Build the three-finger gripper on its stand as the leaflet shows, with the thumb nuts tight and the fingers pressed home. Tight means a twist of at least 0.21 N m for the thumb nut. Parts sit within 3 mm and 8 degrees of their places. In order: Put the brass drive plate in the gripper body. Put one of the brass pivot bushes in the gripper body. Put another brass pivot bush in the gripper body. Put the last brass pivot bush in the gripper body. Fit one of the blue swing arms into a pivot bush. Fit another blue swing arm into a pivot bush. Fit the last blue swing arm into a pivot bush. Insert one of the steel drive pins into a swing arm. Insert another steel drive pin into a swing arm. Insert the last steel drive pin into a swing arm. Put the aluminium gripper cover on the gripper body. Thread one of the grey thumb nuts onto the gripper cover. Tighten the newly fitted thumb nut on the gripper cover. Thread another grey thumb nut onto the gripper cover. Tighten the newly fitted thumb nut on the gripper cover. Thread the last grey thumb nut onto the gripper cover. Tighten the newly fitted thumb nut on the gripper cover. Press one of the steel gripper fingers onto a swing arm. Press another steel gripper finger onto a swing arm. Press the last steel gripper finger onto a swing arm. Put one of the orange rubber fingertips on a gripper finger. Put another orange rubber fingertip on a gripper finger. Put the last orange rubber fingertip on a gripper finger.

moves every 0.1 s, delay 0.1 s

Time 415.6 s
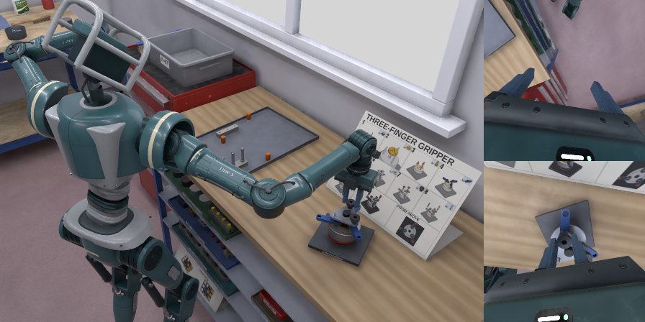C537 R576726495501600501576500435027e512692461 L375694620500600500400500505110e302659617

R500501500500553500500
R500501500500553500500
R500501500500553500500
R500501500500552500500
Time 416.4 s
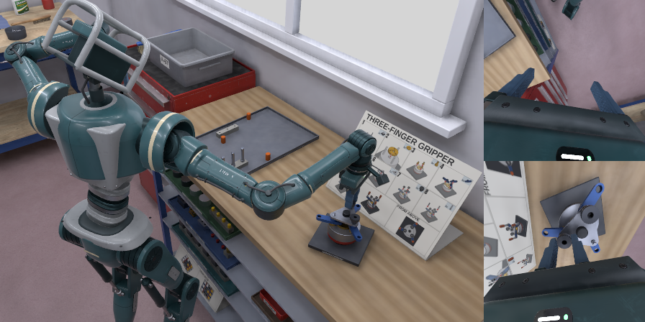C537 R576726494501600499432500427027e512694462 L375694620500600500400500505110e303660617

R500501500500553500500e500499501
R500501500500551500500
R500501501500541500500
R500501501500529500500
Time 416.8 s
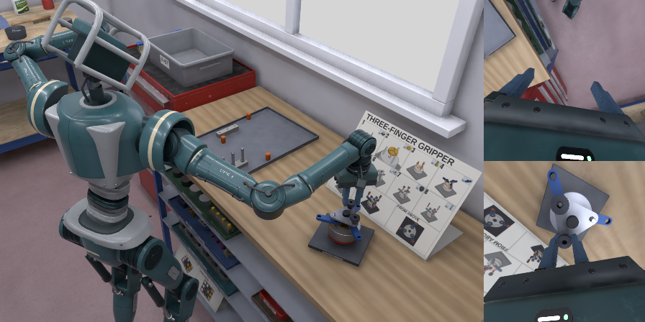C537 R576726494500600498401500489027e512694462 L375693620500600500400500505110e302659617

R500501501500516500500
hold
hold
R500500500500500500500
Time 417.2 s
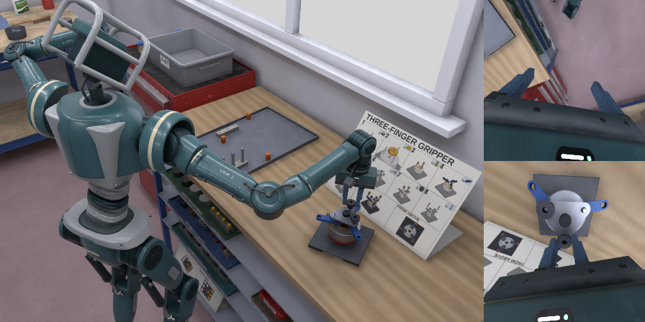C537 R576726494500600498404500526027e512694462 L375694620500600500400500505110e302659617

hold
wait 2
R500500501500500500515
R500500501500500500508
hold
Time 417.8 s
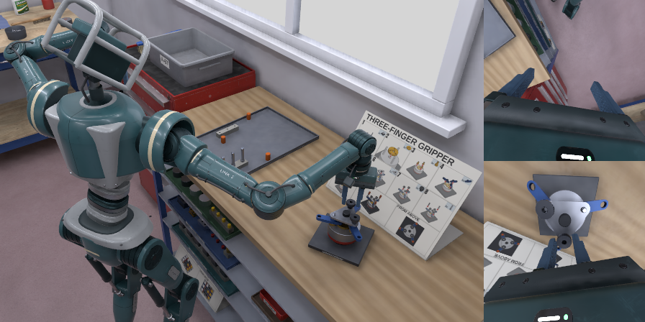C537 R576726494500600498404500527034e512694463 L375694620500600500400500505110e302659617

hold
R500500500500499500500
R500500500500490500500
R501500500500479500500
R501500500500466500500
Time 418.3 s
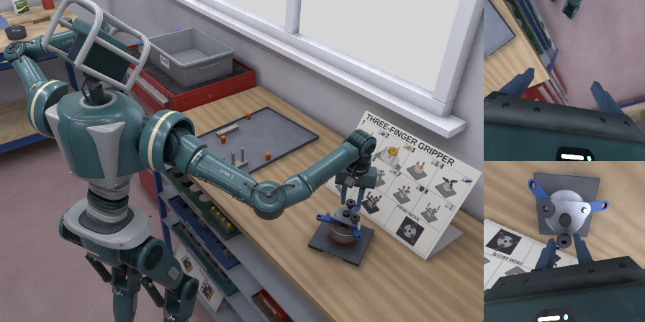C537 R576726494500600498403500524035e512694462 L375694620500600500400500505110e302659617

R500501499500454500500
R499501499500449500500
R499500500500448500500
R500500500500447500500
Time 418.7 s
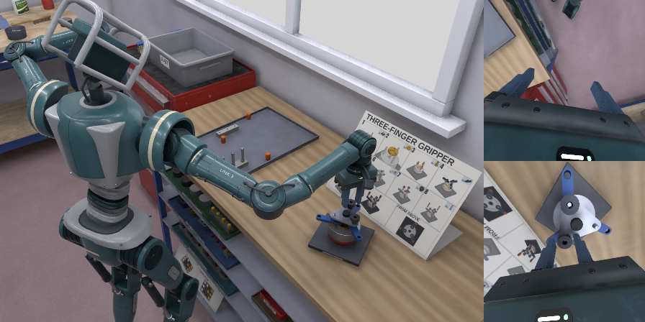C537 R576726494501600498409500458035e512694462 L375694620500600500400500505110e302659617

R500500500500447500500
R500500500500447500500
R500499500500447500500
R500499500500448500500
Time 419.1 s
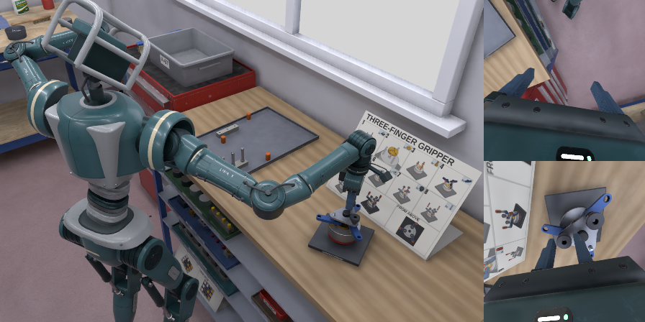C537 R576726494502600499469500405035e511693461 L375694620500600500400500505110e302659617

R500500500500448500500
R501500500500447500500
R501500500500447500500
R500500501500448500500
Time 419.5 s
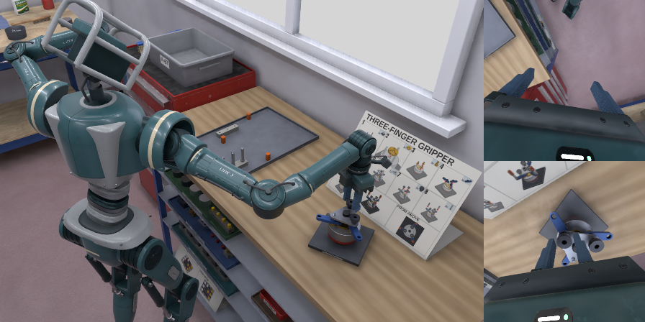C537 R576726494501600501547500412035e512692461 L375694620500600500400500505110e302659617

R500500501500448500500
R500499500500447500500e500495498
R500500500500447500500
R500500500500447500500
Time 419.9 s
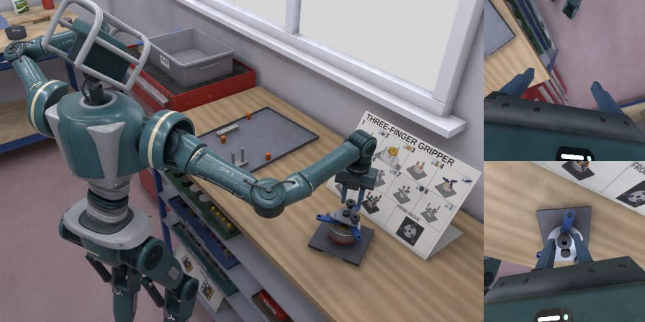C537 R576726495501600501596500473035e512690461 L375694620500600500400500505110e302659617

R499500500500447500500
R499500499500448500500
R500500499500449500500
R501500500500457500500
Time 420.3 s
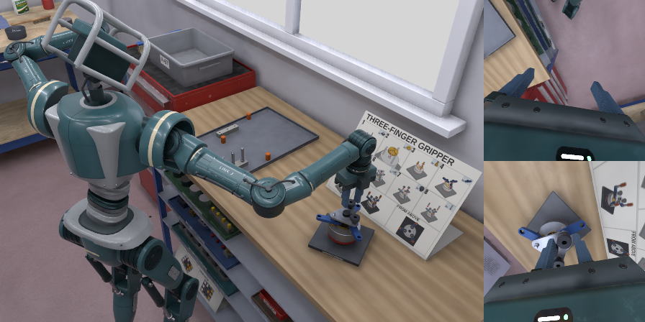C537 R576726495500600501586500551035e511690460 L375694620500600500400500505110e302659617

R500500501500468500500
R500500500500481500500
hold
R500500500
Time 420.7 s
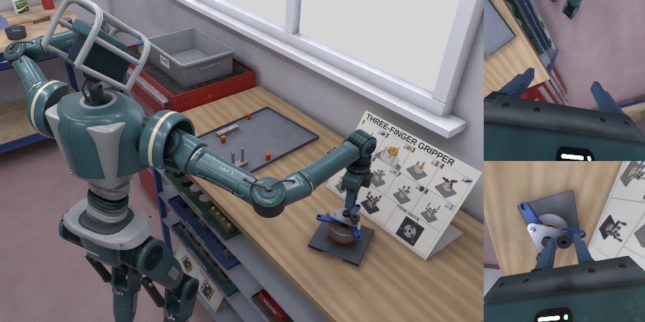C537 R576726495499600501551500586035e511690460 L375694620500600500400500505110e302659617

R500500500500500500482
hold
hold
hold
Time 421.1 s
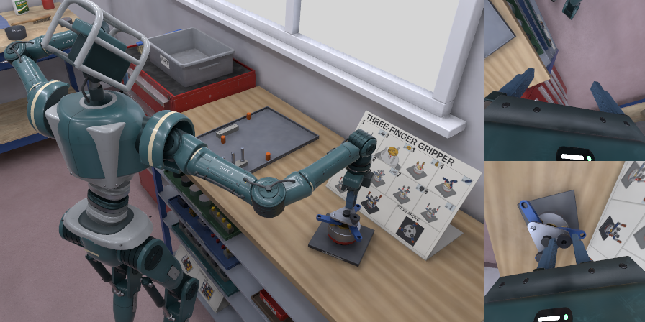C537 R576726494499600501550500587027e511690460 L375694620500600500400500505110e302659617

hold
hold
R500500501500512500500
R500500501500525500500
R500500501500537500500e500498500
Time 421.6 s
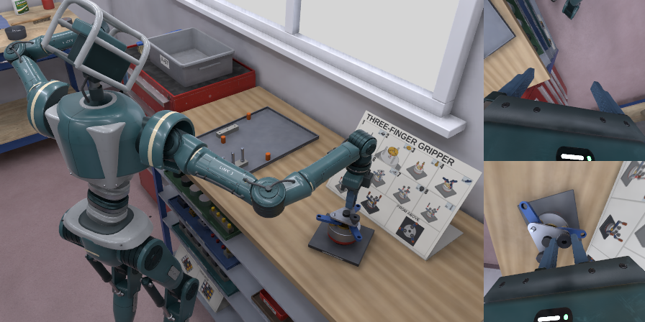C537 R576726494499600501556500583026e512690460 L375694620500600500400500505110e302659617

R499500501500547500500
R500501501500551500500
R500501501500552500500
R500501500501553500500
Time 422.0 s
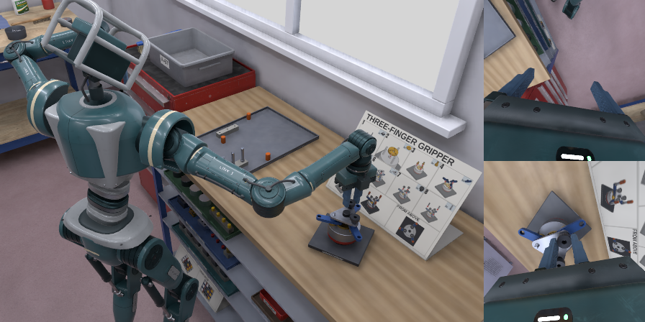C537 R576726495500600501595500530026e511690460 L375694620500600500400500505110e302659617

R500501500501553500500
R500501500500553500500
R500501501500553500500e500499500
R500501501500552500500
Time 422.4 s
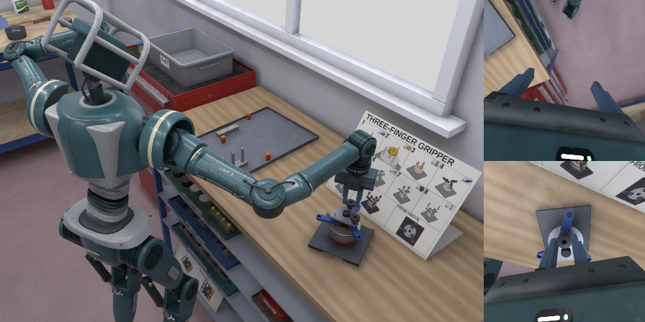C537 R576726495501600501588500452026e511691461 L375694620500600500400500505110e302659617

R500501501500553500500
R500501501500553500500
R501501501500552500500
R501501501500552500500
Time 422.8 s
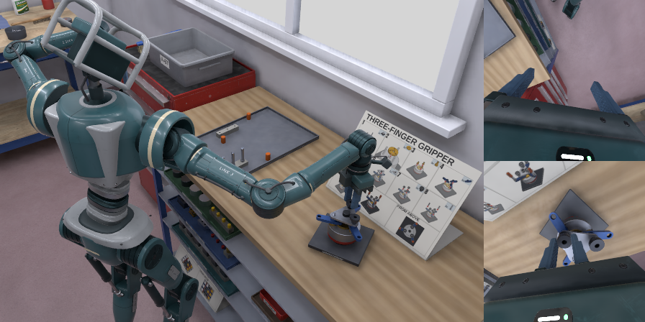C537 R576726494502600500535500406026e511691461 L375694620500600500400500505110e302659617

R501501501500553500500
R501501501500553500500
R500501500500553500500
R500501500500553499500e500501499
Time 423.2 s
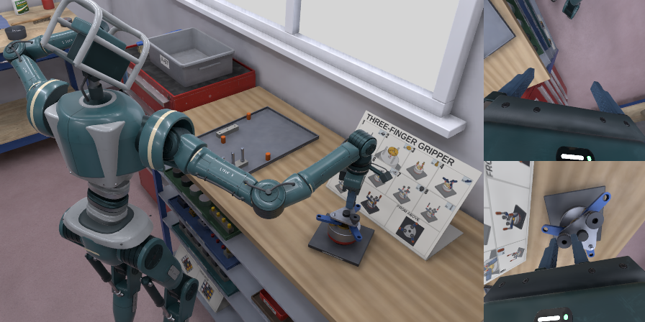C537 R576726494501600499448500415026e512693462 L375694620500600500400500505110e302659617

R500501500500553500500
R500501501500553500500
R500501501500551500500
R500501501500541500500
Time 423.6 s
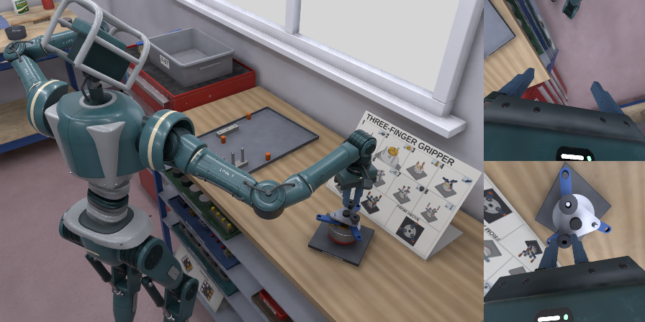C537 R576726494500600498402500479026e512694462 L375694620500600500400500505110e302659617

R500501501501529500500
R500501500501516500500
hold
hold
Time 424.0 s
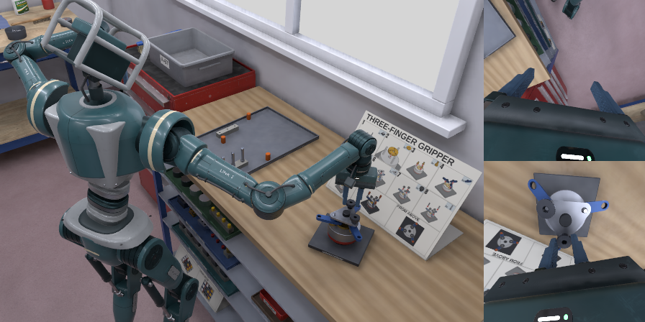C537 R576726494499600499403500524026e512695463 L375694620500600500400500505110e302659617

R500501501500500500514
R500501501500500500509
R501500500
hold
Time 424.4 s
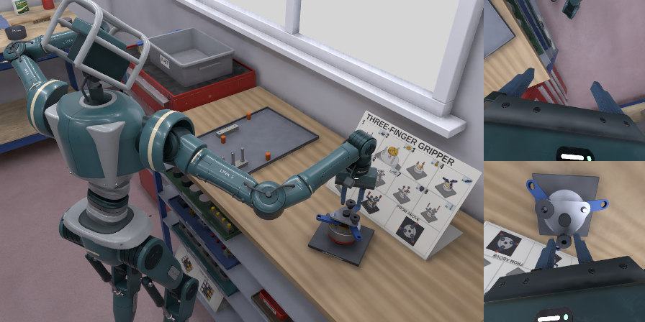C537 R576727494499600499403500526036e512695463 L375694620500600500400500505110e302659617

R500499500500498500500
R500499500500489500500
R500500500500477500500
R500500500500463500500
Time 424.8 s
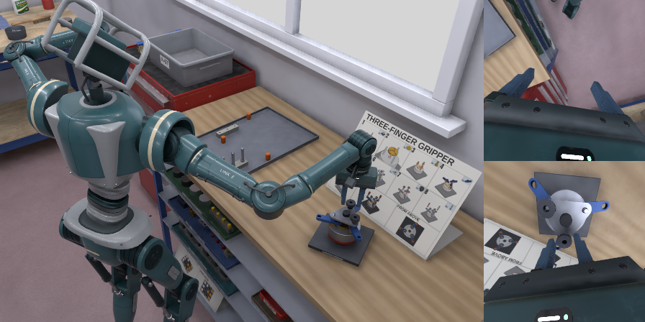C537 R576726494499600499402500519035e512694463 L375694620500600500400500505110e302659617

R500500500500452500500
R500500500500448500500
R500500500500448500500
R500500501500448500500
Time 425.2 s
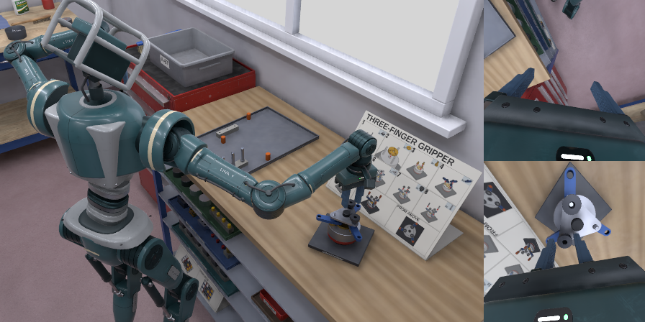C537 R576726494500600499411500454035e512693462 L375694620500600500400500505110e302659617

R500500500500447500500
R500499500500447500500
R500499500500448500500
R500500500500448500500
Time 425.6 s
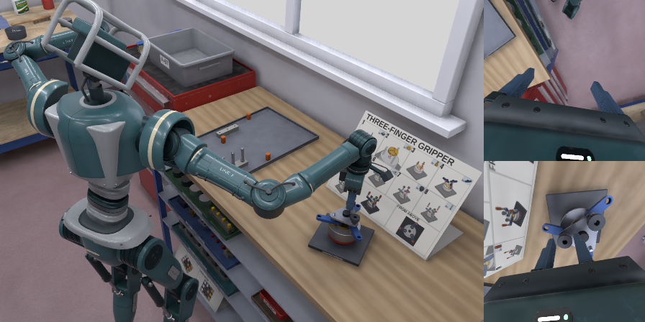C537 R577726495501600499472500404035e512692462 L375694620500600500400500505110e302659617

R500500500501447500500
R500500500501447500500
R500500500500448500500
R500500500500448500500
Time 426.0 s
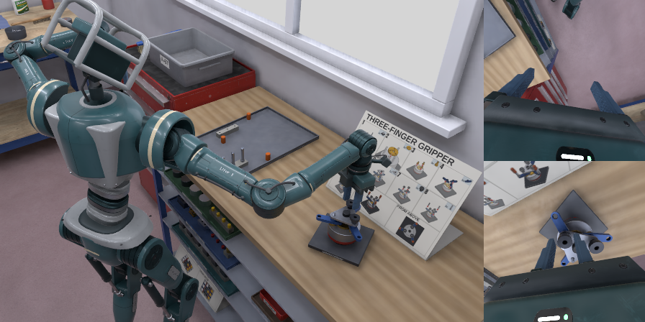C537 R577726495501600501541500409035e512692461 L375694620500600500400500505110e302659617

R500500499500447500500e499496497
R500500499500447500500
R500500500500447500500
R500500501500448500500
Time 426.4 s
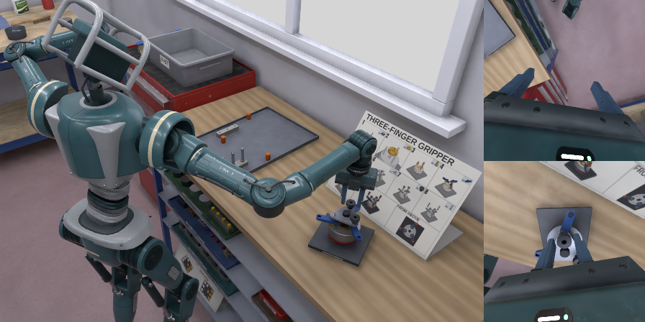C537 R576726495500600501597500477035e512690461 L375694620500600500400500505110e302659617

R500500500500448500500
R500499500500447500500
R500500500500449500500
R500500500500459500500
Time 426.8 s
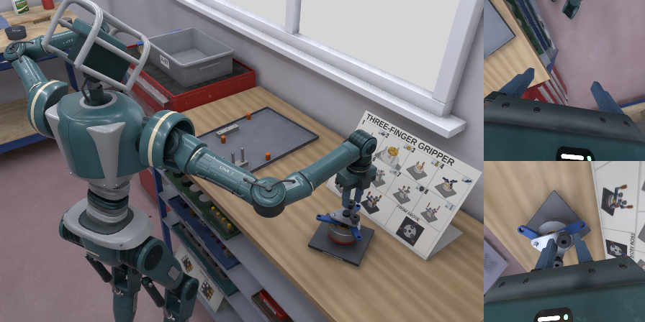C537 R576726495499600501584500554035e512690460 L375694620500600500400500505110e302659617

R500500500500471500500
R500500500500484500500
hold
hold
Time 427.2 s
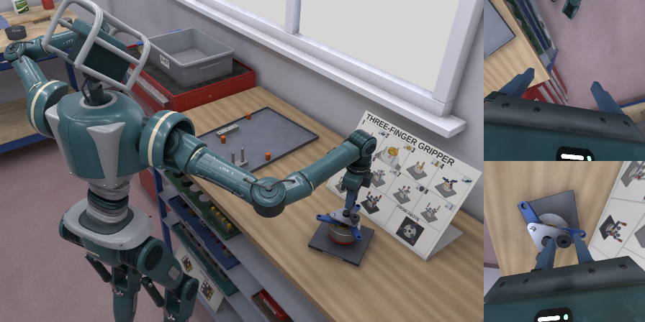C537 R576726495499600501550500586035e512690460 L375694620500600500400500505110e302659617

R500500500500500500482
hold
hold
hold
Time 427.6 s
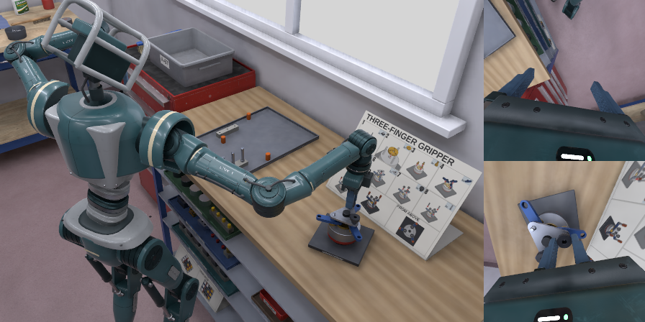C537 R576726494499600501550500587028e512690460 L375694620500600500400500505110e302659617

hold
hold
R500500500500511500500
R500500501500525500500
R500500501500538500500e500498499
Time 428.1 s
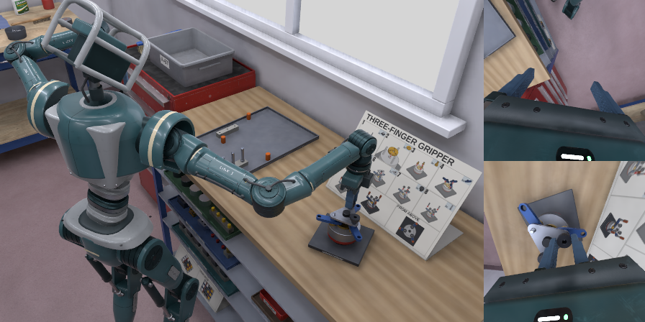C537 R576726494499600501560500580027e512690460 L375694620500600500400500505110e302659617

R500500501500547500500
R500500501500551500500
R500500501501552500500
R500500501501553500500
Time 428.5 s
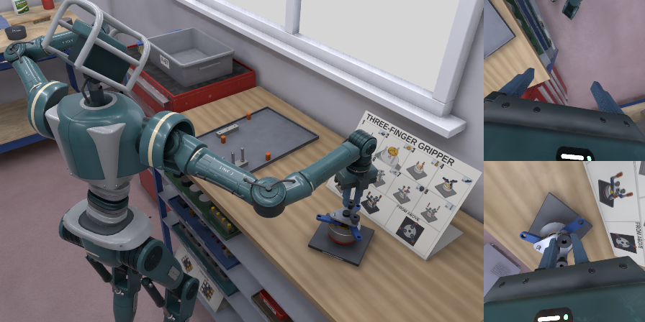C537 R576726495500600501598500521027e512690460 L375693620500600500400500505110e303660617

R500500501500553500500
R500500501500553500500
R500500501500553500500
R500500501500552500500
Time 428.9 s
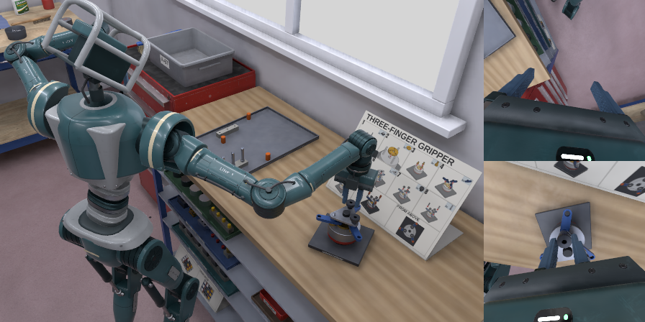C537 R576726495501600501582500443027e512691461 L375694620500600500400500505110e303659617

R500500501500552500500
R500500501500553500500e499500500
R500500501500553499500
R500500501500553500500
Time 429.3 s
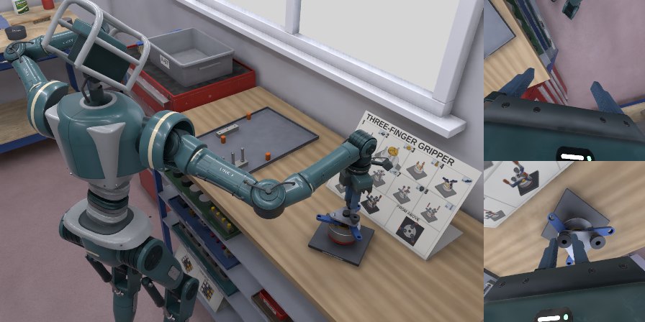C537 R576726494501600500516500401027e512692461 L375693620500600500400500505110e302659617

R500500500500553500500
R500500500500553500500
R500500501500553500500
R500500500500553500500
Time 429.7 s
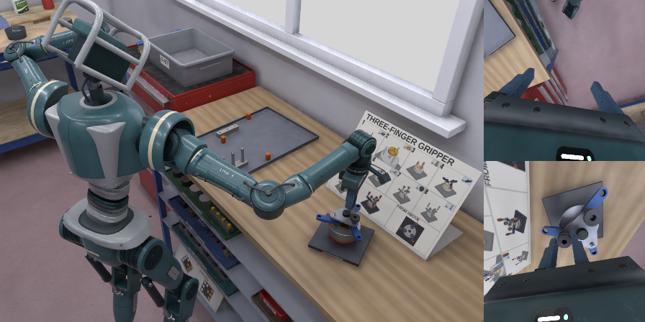C537 R576726494501600499439500420027e512693461 L375694620500600500400500505110e302659617

R500500500500553500500
R500500500500553500500e500500500
R500501500500550500500
R500501500500534500500
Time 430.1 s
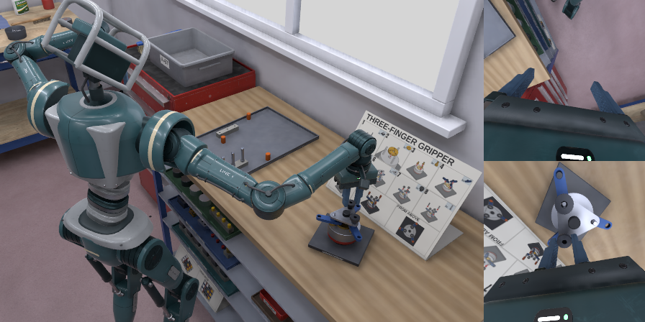C537 R576726494500600498401500488027e512694462 L375694620500600500400500505110e302659617

R500501500500518500500
R500500500500511500500
R500500500500509500500
R500500500500509500500
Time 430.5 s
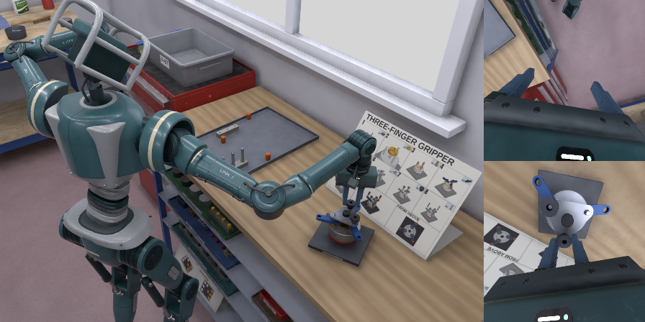C537 R576726494500600498401500516027e512694462 L375694620500600500400500505110e302659617

R500500500500509500500
R500500500500498500500
hold
hold
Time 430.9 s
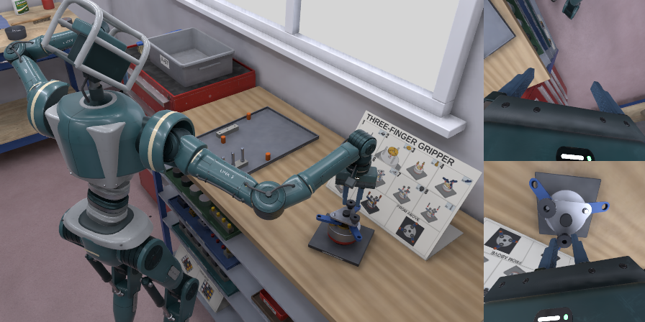C537 R576726494500600498402500520027e512694462 L375694620500600500400500505110e302659617

hold
hold
R500500500500503500500
R500500500500507500500
R500500500500510500500
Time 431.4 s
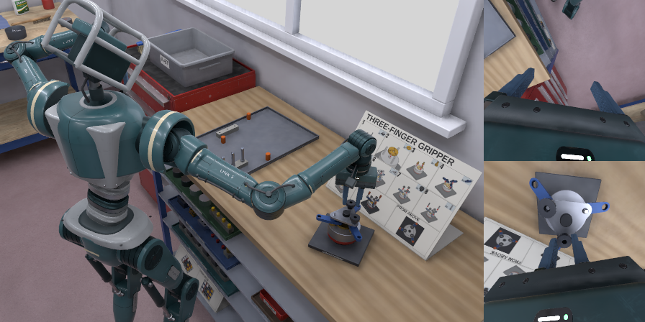C537 R576726494500600498402500521027e512694462 L375694620500600500400500505110e302659617

R500500500500510500500
R500500500500507500500
R500500500500505500500
R500500500500504500500
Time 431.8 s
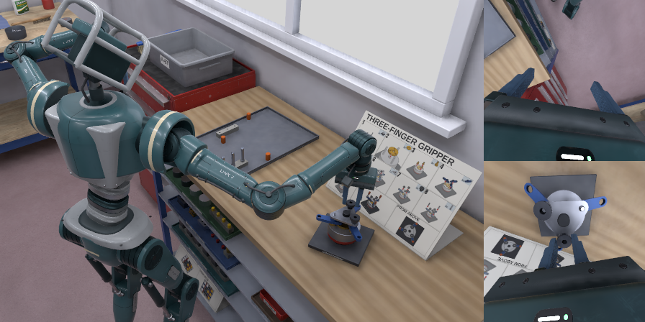C537 R576726494499600498406500533027e512695463 L375694620500600500400500505110e302659617

R500500500500504500500
R500500500500503500500
R500500500500503500500
R500500500500504500500
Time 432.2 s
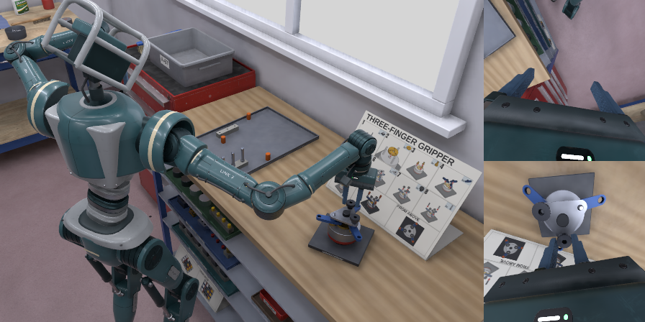C537 R576726494499600498407500537027e512695463 L375694620500600500400500505110e302659617

R500500500500504500500
R500500500500504500500
R500500500500504500500
R500500500500504500500
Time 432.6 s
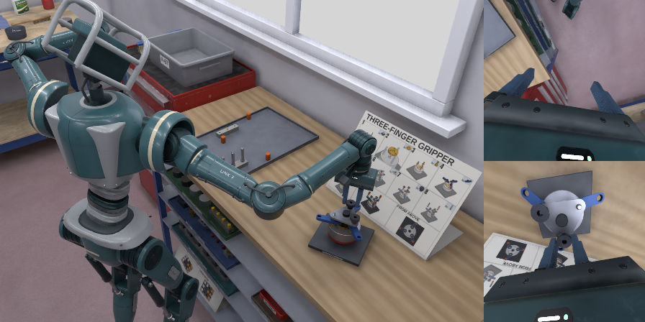C537 R576726494499600498409500542027e512695463 L375694620500600500400500505110e302659617

R500500500500504500500
hold
hold
R500500500500505500500
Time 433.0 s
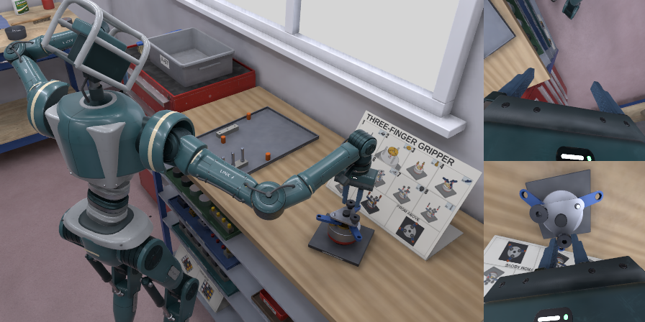C537 R576726494499600498411500545027e512695463 L375694620500600500400500505110e302659617

R500500500500508500500
R500500500500509500500
R500500500500510500500
R500500500500510500500
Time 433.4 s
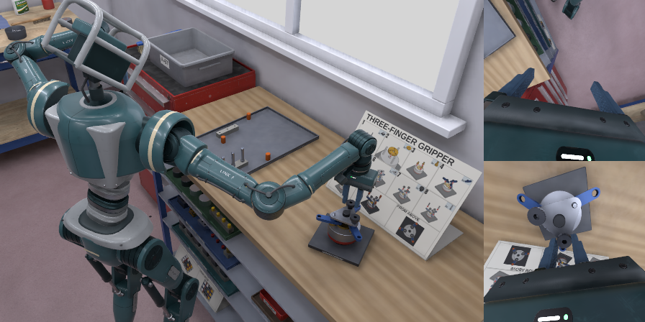C537 R576726494499600499416500554027e512695463 L375694620500600500400500505110e302659617

R500500500500510500500
R500500500500510500500
R500500500500510500500
R500500500500510500500
